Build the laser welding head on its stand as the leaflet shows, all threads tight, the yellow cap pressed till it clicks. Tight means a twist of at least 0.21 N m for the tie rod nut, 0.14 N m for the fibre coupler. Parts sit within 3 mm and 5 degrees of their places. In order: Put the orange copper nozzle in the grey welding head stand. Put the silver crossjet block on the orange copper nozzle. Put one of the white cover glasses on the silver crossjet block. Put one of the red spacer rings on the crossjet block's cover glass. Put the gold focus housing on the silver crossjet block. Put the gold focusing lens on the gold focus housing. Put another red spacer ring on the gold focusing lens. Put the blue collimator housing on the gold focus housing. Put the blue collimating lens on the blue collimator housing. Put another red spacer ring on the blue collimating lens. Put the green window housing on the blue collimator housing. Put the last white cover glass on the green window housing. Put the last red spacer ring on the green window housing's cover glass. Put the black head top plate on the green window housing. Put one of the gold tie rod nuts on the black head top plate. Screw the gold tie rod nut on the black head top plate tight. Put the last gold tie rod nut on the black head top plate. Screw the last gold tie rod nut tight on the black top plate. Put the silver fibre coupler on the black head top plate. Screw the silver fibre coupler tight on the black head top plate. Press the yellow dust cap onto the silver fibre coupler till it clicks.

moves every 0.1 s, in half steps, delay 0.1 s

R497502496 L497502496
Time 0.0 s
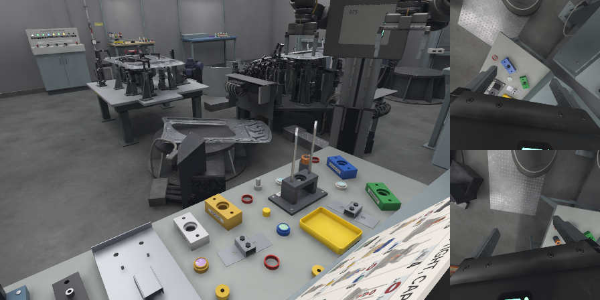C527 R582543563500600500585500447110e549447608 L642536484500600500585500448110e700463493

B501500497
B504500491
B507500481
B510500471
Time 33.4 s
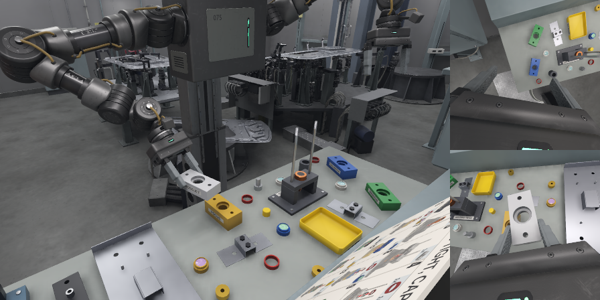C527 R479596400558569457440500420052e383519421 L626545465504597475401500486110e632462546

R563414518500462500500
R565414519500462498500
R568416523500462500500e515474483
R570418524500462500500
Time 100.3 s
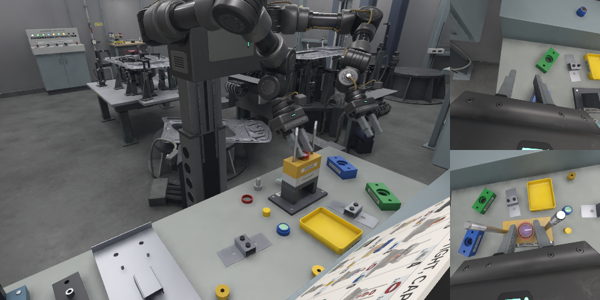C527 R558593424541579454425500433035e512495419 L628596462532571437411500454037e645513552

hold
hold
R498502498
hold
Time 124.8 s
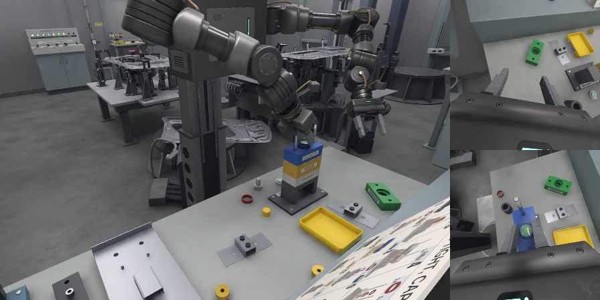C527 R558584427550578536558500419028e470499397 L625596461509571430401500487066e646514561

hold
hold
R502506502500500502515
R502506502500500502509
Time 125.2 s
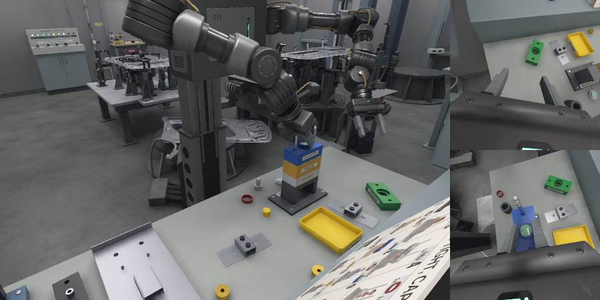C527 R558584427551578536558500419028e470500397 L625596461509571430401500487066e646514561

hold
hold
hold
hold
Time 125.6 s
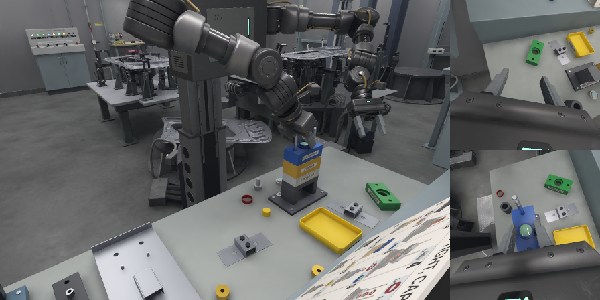C527 R558585427550579536558501419037e470500397 L625596461509571430401500487066e646514561

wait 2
R502480500 L488514511500504502490
R502454500 L470526523502508502500e498504480
R500432502 L450540533504512501500
R499420506 L435552540506516501500
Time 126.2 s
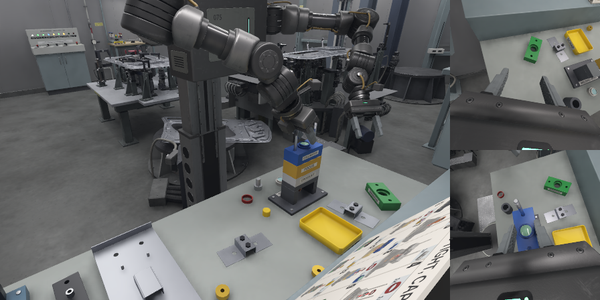C527 R558580427550579536558501419037e469497397 L622598463507571430401500490066e646515562

R501424504500502500500 L428558546506520501500e494546489
R500438498500506500500 L425560550506520501500e492552491
R489460486500512498500 L425562550506520501500
R475478468500518498500 L423562551508522500500
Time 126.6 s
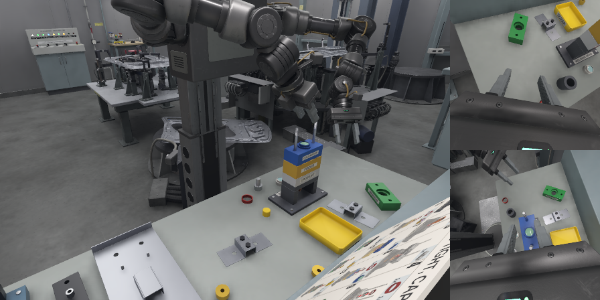C527 R557565427551578535556500417037e466488398 L607609472498574433400500502056e646524564

R453492449502524498500e404500491 L428556546508520498500
R435494432504530497500 L433550541506518499500
R425496424504532497500 L449538531504512499500
R422500420501534496500 L465530526502508502500
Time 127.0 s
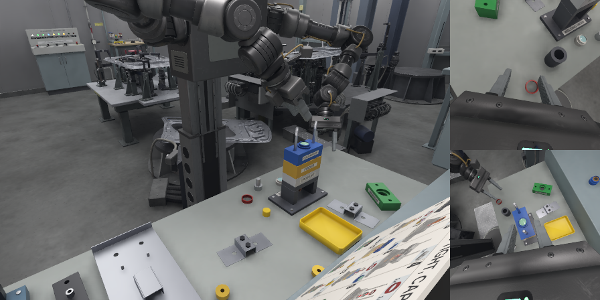C527 R548561417558577527542500409037e452486397 L592620481490578438401500517056e644532563

R424504422499534496500 L483518516502506502500
R424510422500534498500e385520518
R422518418500534498500 L503504504e496508482
R421524416501534496500
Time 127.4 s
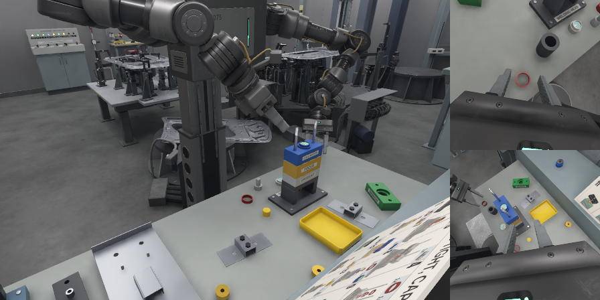C527 R531561399565575512518500402037e430490398 L587623484487579440402500521056e643536563

R421530416501536496500
R424536422499536496500 L500502500
R423544424498536498500
R426548428498534498500
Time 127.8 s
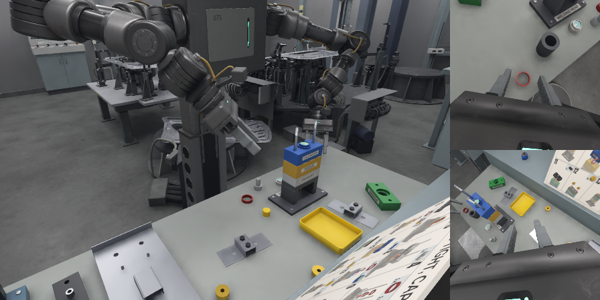C527 R515567381568573495492500400037e413497402 L587623484487579440402500521056e643536564

R433548432499532496500e446532526
R440542439499530496500
R451534451498524498500
R465528469498516500500e469530517
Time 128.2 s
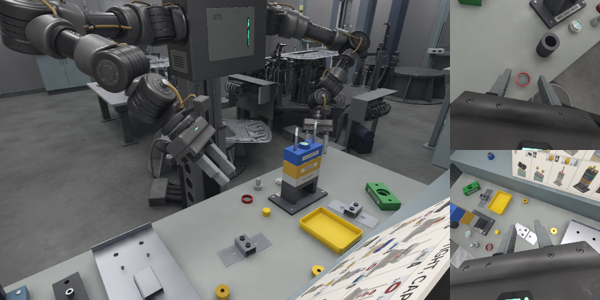C527 R500577366567571478469500405037e403502406 L587623484487579440402500521056e642536564

R482516483
R495506495500504500500
R504500499
hold
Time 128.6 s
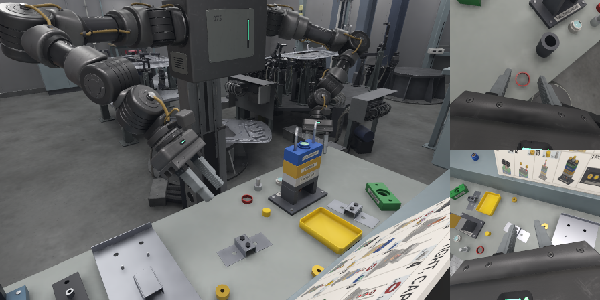C527 R494580361565571473462500408037e400506408 L587623484487579440402500521056e643537564

hold
hold
L501518496
L500532492
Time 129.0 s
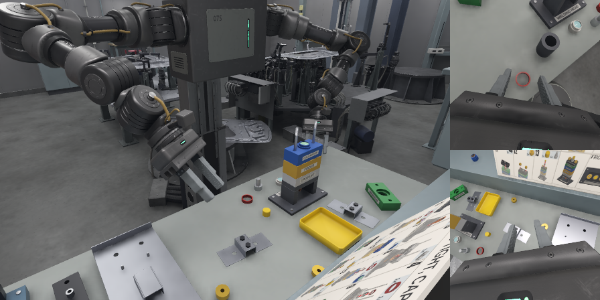C527 R495580361565571473462500408037e400506408 L587624484487579440402500521056e642537563

L501536494
L502532500
L502522502
hold
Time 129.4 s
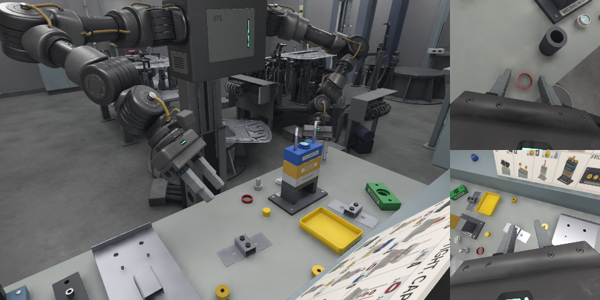C527 R495581361565571473462500408037e400506408 L587630483487579440402500521056e641541562

hold
L502504502
L502504502500500500470
L502504502
hold
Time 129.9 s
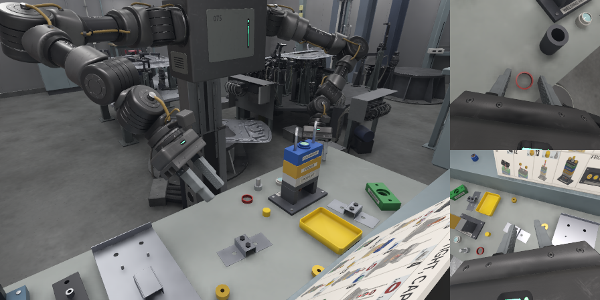C527 R495580361565571473462500408037e400506408 L587630483487579440402500521054e641541562

hold
hold
hold
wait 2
L500488502
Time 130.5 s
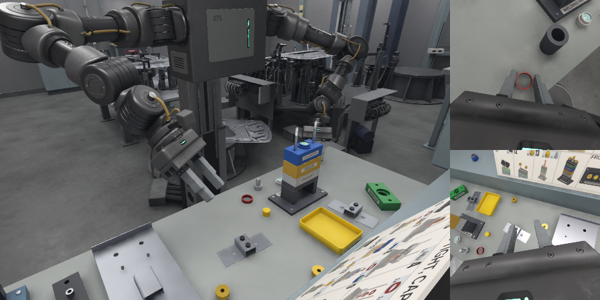C527 R495580361565571473462500408037e400506408 L587630483487579440402500521035e641541562

L498472498
L490462492500504498500
L484460483500508498500e502472451
L482468481500508500500e501474445
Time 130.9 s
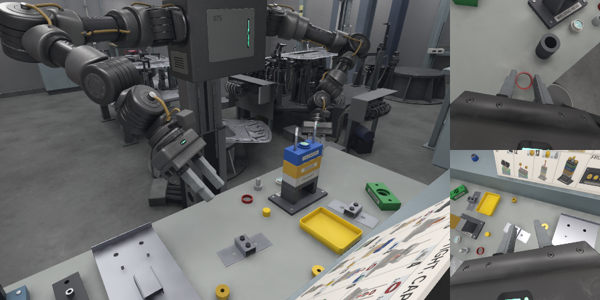C527 R495580361565571473462500408037e400506408 L585624481486579440403501523035e642539561

L487480484500506502500
L492492491
L500498498500502500500
hold
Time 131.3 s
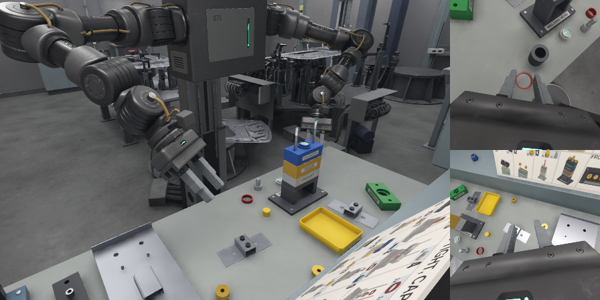C527 R495581361565571473462500408037e400506408 L582620478484579441404500526035e642534557

hold
L490488490500504502500
L479470476500510502500
L467450458500516500500
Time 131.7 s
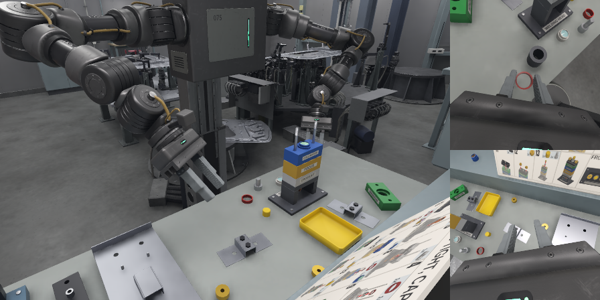C527 R495580361565571473462500408037e400506408 L581617477482579441404500529035e643534556

L458438447500520500500
L451430443500522500500e480430384
L449424441500524500500
L447422442502526500500
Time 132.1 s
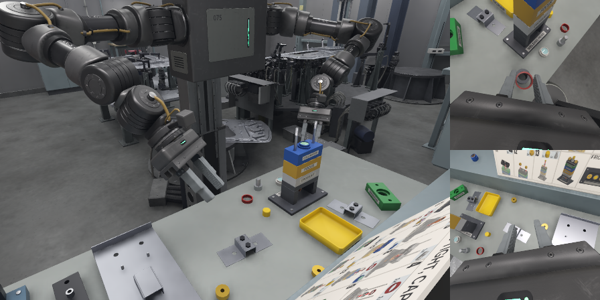C527 R495580361565571473462500408037e400506408 L572603465474578444409500543035e642524542

L447422444502524500500
L447420442500524500500
L449422439500526500500
L452422435500526502500e443428414
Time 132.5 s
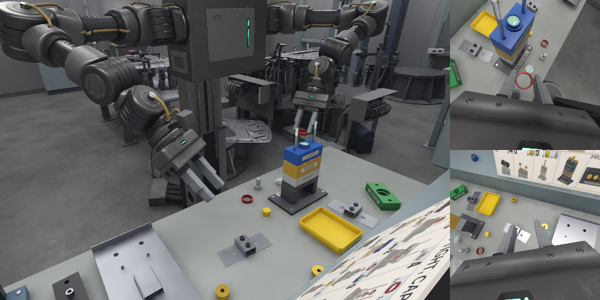C527 R495581361565571473462500408037e400505408 L560586453465579450419500558035e636509525

L457424431500526502500e438428419
L463428432500526500500
L472434434498524500500
L492452440498520500500
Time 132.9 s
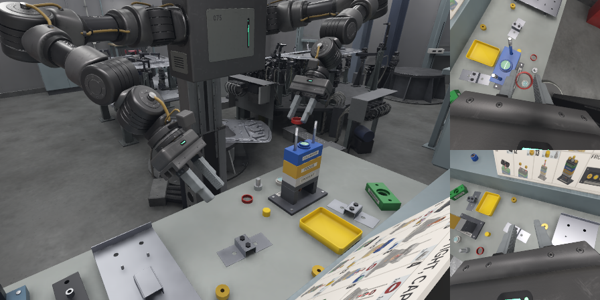C527 R495581361565571473462500408037e400506408 L551569436455579458432500574035e626493511

R503500504 L510474451498516500500
L522502459500512500500
L527524462500510500500
L519552474500508500500
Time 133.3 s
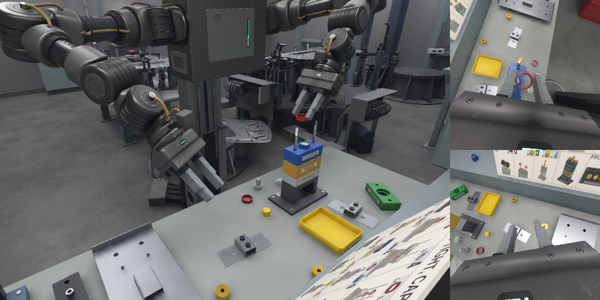C527 R495580361565571473462500408037e400506408 L553566428451579463440500580035e623491507

L510568488
L504566497498500500500
L505552503
L503530504
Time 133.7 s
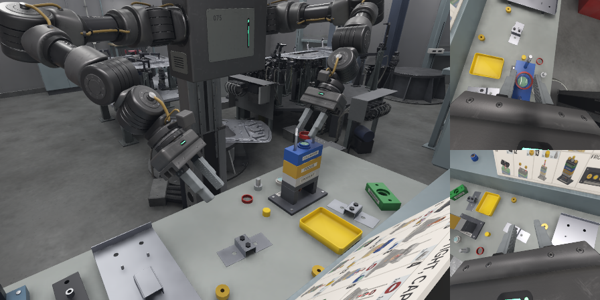C527 R495581361565571473462500408037e400506408 L555579425450579464442500581035e621500504

L503512504
hold
hold
hold
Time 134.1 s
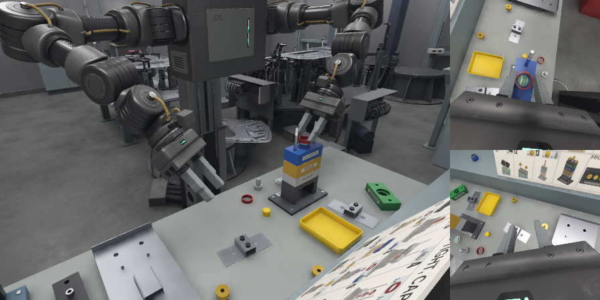C527 R495580361565571473462500408037e400506408 L555581425450579464442500581035e621502504

L502502502
hold
L502506502
L502508502
L500512500
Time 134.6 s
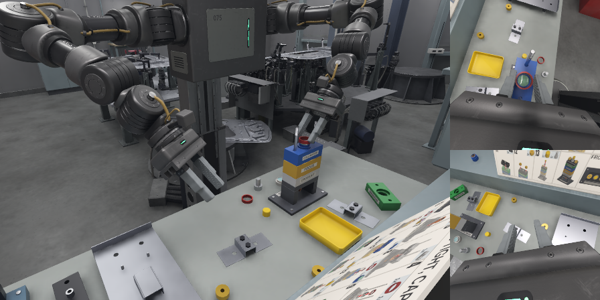C527 R495580361565571473462500408037e400506408 L555582425450579464442500581035e621503504

L500514500
L502514502
L502512502
hold
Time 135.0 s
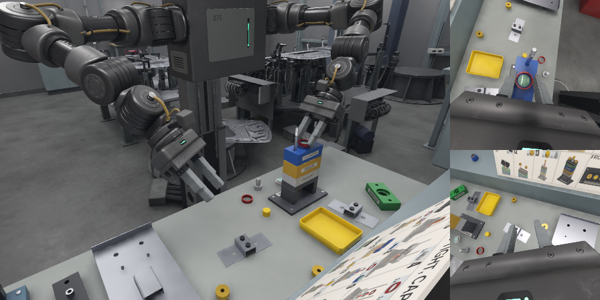C527 R495580361565571473462500408037e400506408 L555584425450579464442500581035e621504503

hold
hold
L502504502500500500514
L502504502500500500506
hold
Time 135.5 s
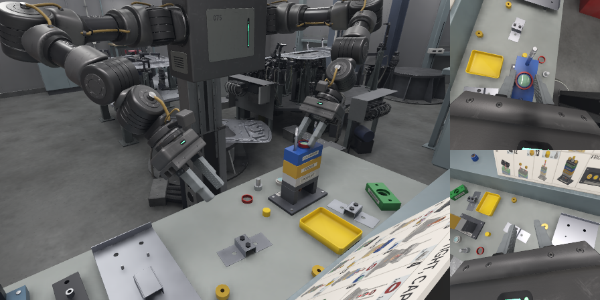C527 R495580361565571473462500408037e400506408 L555584424450579464442500581049e621505503

hold
hold
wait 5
L501500504
hold
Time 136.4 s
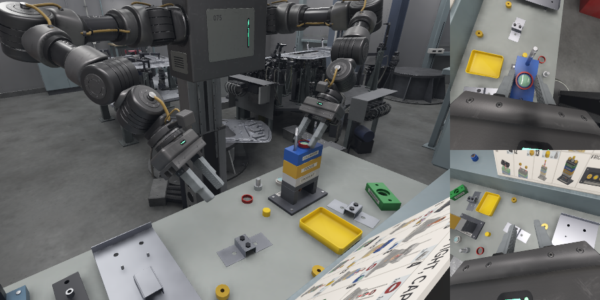C527 R495580361565571473462500408037e400506408 L555584425450579464442500581041e621505503

hold
L502502502
hold
L502498502
L502478502
L502456502
L500436502
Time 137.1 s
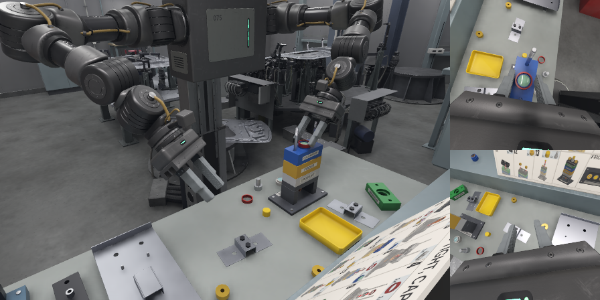C527 R495581361565571473462500408037e400506408 L555581424450579464442500581041e621501504

L502426500500500500535e479440488
L512436487500496500500
L523460473500490500500
L542490455498482502500
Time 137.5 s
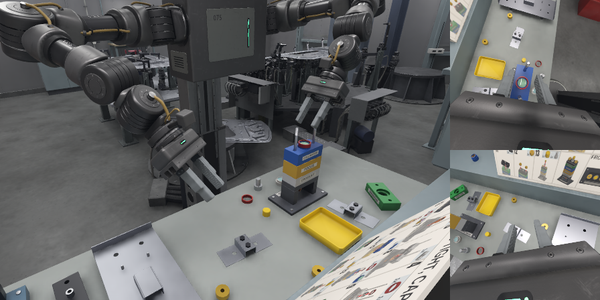C527 R495580361565571473462500408037e400505408 L555568423451579463441501580049e621493505

L563512442499474504500
L585536446497468505500
L595554458496464503500
L599568473496464503500
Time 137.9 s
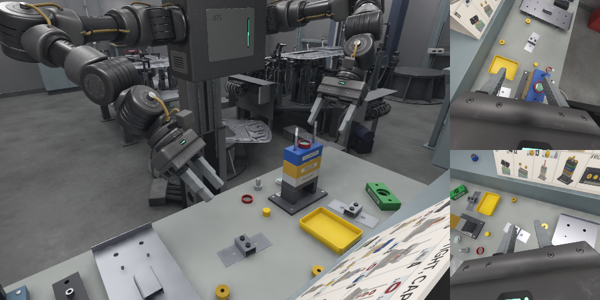C527 R495581361565571473462500408037e400505408 L567569413456577454428500569076e621497504

L597572486495464503500
L597578496494466501500
L597582502494466501500
L593584507496466501500
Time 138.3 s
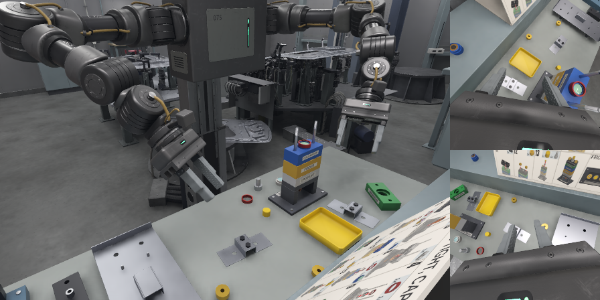C527 R495580361565571473462500408037e400505408 L587584409467575442413499549076e626509508

L586584513496466501500
L583584524496466501500
L576584533494466501500
L570580541494468501500
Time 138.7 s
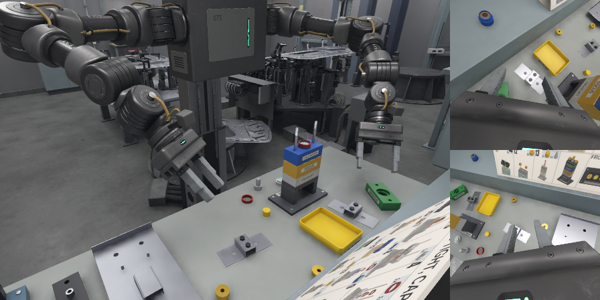C527 R495581361565571473462500408037e400505408 L605601411482573434403500526076e629522515

L560574543496470501500e500548520
L549560537496476499500e499532513
L534542526498484498500e495524505
L517524515500492500500e493514497
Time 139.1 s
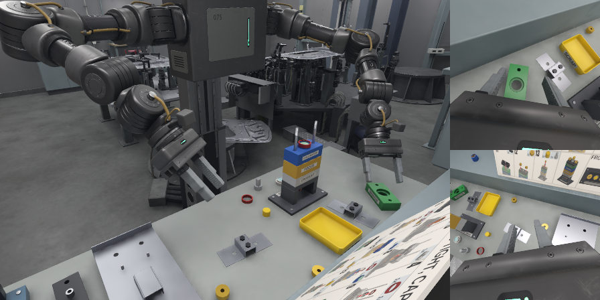C527 R495580361565571473462500408037e400505408 L618616419496571430400500505076e631533522

L508508507500496500500e494500489
L503504504
hold
hold
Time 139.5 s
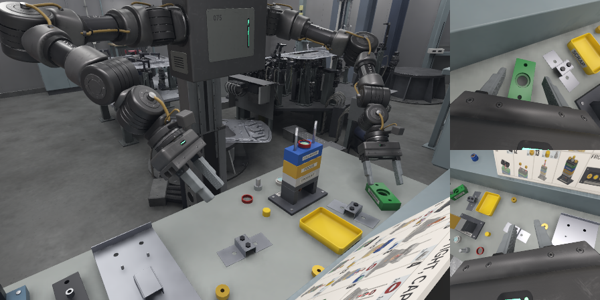C527 R495581361565571473462500408037e400506408 L620618421499571429400500501076e632535524

hold
L502516498
L503530495
L503538495
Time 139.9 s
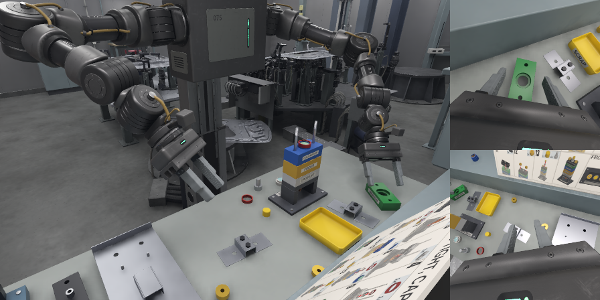C527 R495580361565571473462500408037e400506408 L620620421499571429400500501076e631535524

L503538495
L502534500
L502528502
L500516500
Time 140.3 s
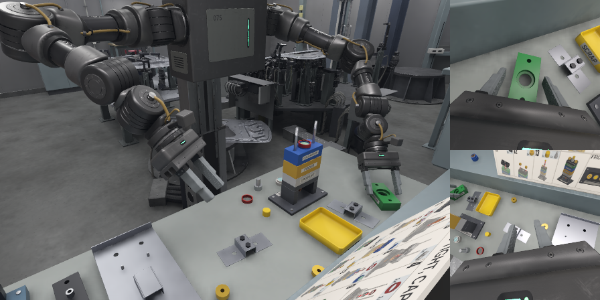C527 R495580361565571473462500408037e400506408 L621628420499571429400500501076e627541521

L500510502
L500504502
L502504502500500500466
hold
